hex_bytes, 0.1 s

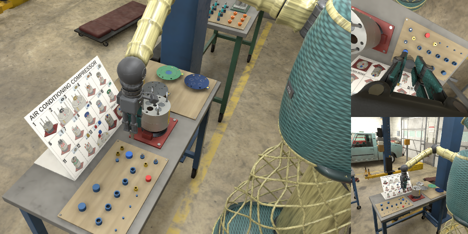R -99 789 771, -2 100 -1, -29 -2 -96, 22. Camera 991, 5 69 72, 100 -7 0

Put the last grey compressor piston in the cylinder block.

8246957C87F781176AFFC
